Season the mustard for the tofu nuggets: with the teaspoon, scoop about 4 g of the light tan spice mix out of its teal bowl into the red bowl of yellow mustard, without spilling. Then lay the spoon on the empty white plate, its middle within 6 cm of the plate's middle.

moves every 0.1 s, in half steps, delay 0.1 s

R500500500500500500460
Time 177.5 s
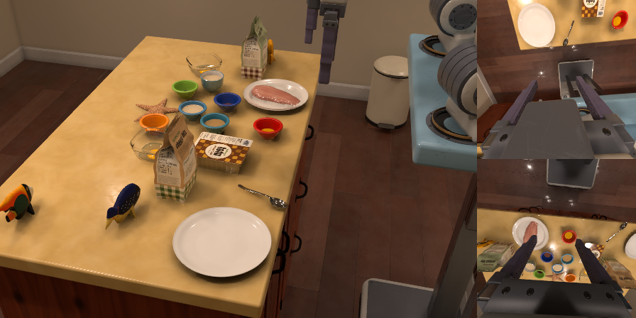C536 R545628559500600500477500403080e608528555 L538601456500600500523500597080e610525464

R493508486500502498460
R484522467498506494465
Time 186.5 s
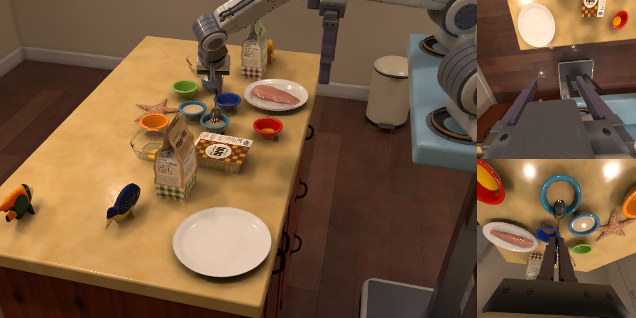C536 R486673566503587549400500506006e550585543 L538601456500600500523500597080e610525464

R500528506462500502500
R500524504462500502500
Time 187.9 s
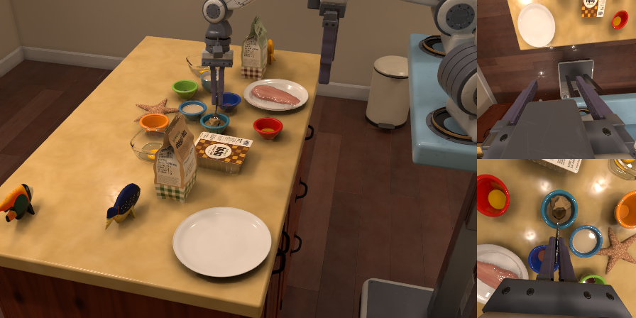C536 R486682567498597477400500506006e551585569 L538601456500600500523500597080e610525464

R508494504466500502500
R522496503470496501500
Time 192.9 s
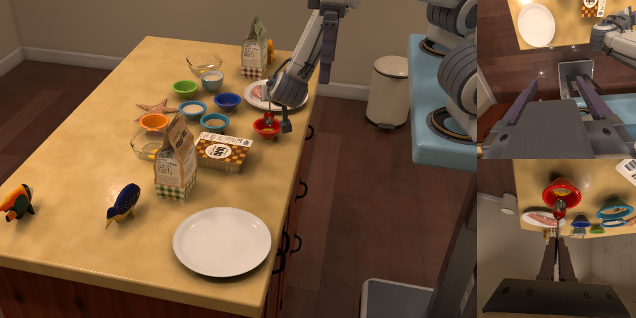C536 R521665550490552585401500488006e564572517 L538601456500600500523500597080e610525464

R500492506492500500500
R499482512484500499500
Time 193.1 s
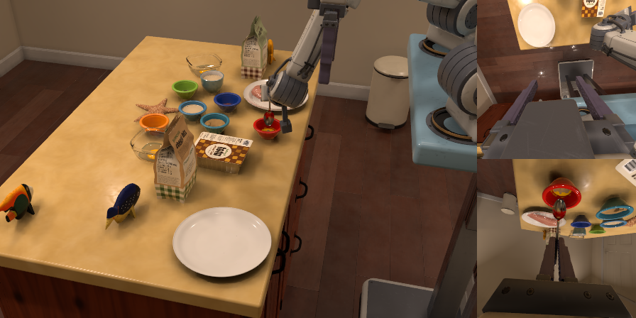C536 R521665550490552585401500488006e564572517 L538601456500600500523500597080e610525464

R499472518470500497500
R497468516462502496500
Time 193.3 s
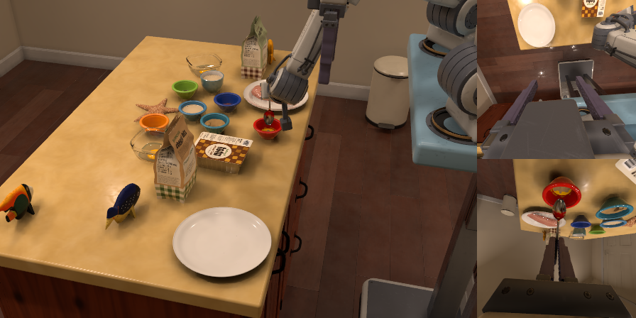C536 R521664551490555583401500488006e565569518 L538601456500600500523500597080e610525464

R491476488456504496500
R484490451456510496500
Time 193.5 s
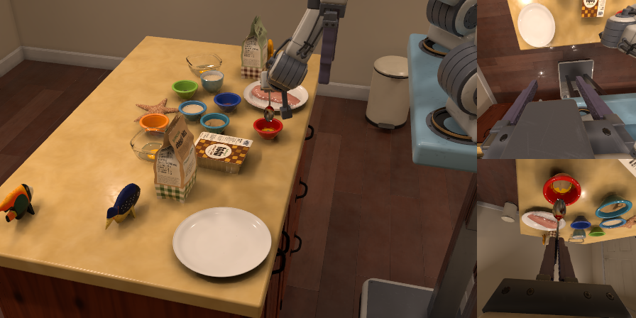C536 R521660552491565575401500489006e568560525 L538601456500600500523500597080e610525464

R478506411456514496500
R474516383456516496500
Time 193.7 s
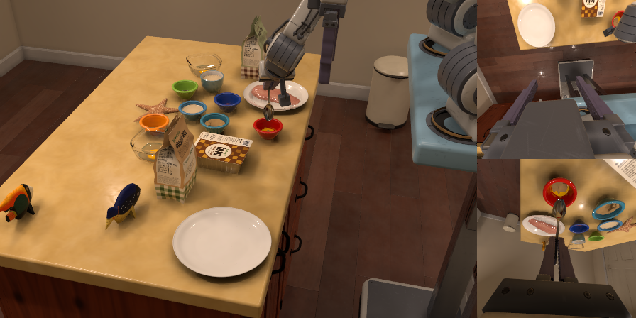C536 R520660550493572569400500491006e568558526 L538601456500600500523500597080e610525464

R471524367456518498500
R471528359456518500500
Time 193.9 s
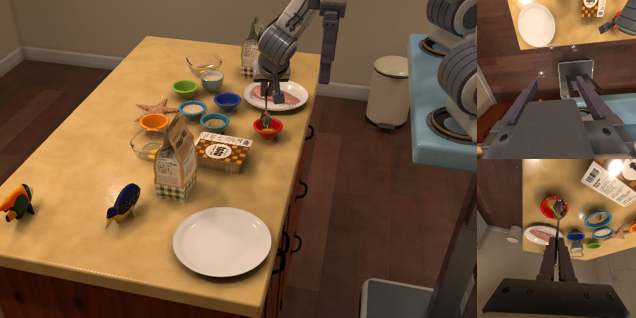C536 R518661541497580559400500495006e568559525 L538601456500600500523500597080e610525464

R469528359456520502500
R469528359456520502500
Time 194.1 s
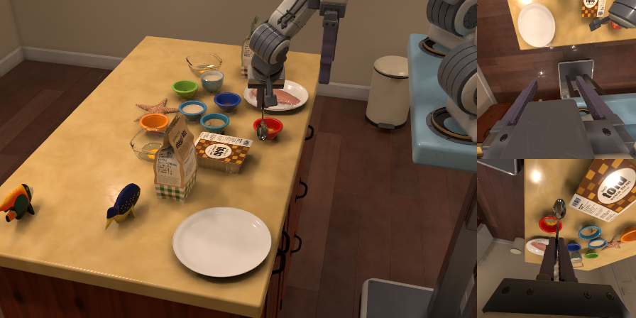C536 R515663529500587549400500501006e567562523 L538601456500600500523500597080e610525464

R467526361456520502500
R467526361456518504500
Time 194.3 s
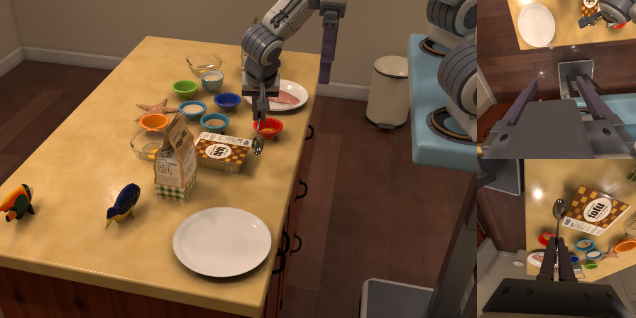C536 R513665518502592538400500507006e566565521 L538601456500600500523500597080e610525464

R467526359456518506500
R467526355456520508500
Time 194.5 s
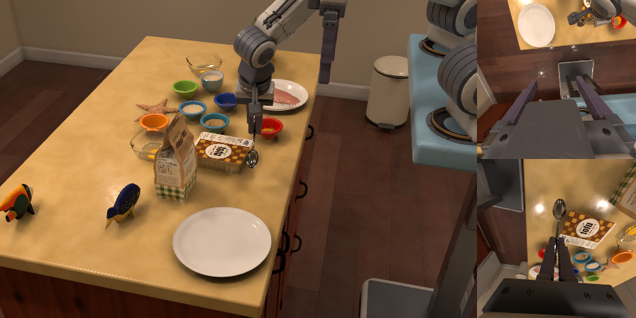C536 R510667506503596526401500512006e564569519 L538601456500600500523500597080e610525464

R465526356456520508500
R463524358458520510500
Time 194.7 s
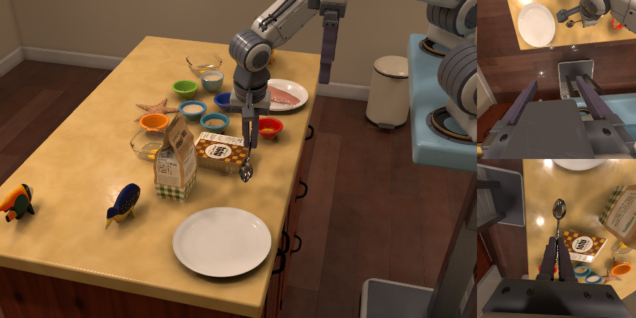C536 R507669494502599514401500517006e563573517 L538601456500600500523500597080e610525464

R463524360458520510500
R463524360459520512500
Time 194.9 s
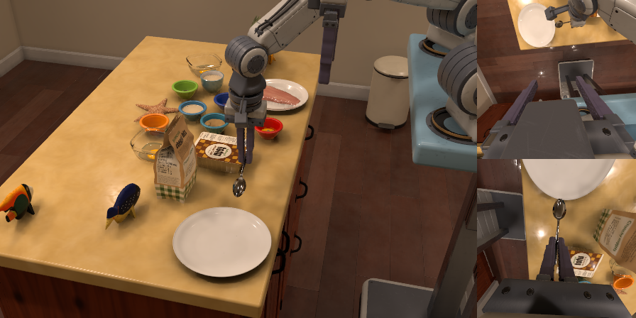C536 R504671483500600502403500523006e562578515 L538601456500600500523500597080e610525464

R463524360457520514500
R465524364459520516500
